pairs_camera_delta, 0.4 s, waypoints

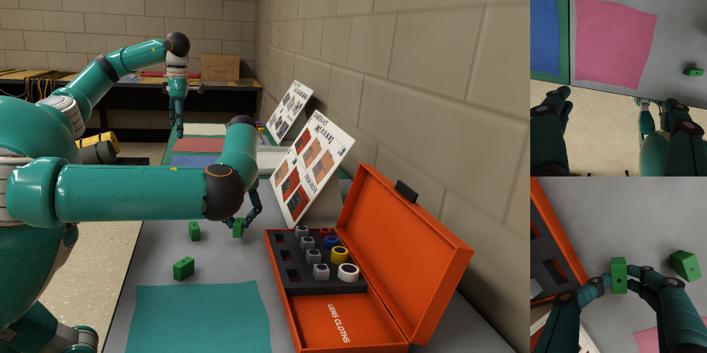R -66 113 1032, -5 94 34, -99 -10 11, 18, tips 0 -17 145, 12 18 146, -12 18 146. L -260 -147 1221, -6 94 34, 27 34 -90, 126, tips 0 75 145, 12 -74 147, -12 -74 147. Base. Camera 518, 5 -94 -34

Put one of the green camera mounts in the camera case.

R: position x=+40 y=-15 z=-11 rotation rx=+0.3 ry=-5.6 rz=-2.0 grip=-15 thumb thumb_x=+0 thumb_y=+7 thumb_z=-2 index index_x=+0 index_y=-5 index_z=-2 middle middle_x=+0 middle_y=-5 middle_z=-2 | L: position x=+0 y=+0 z=+0
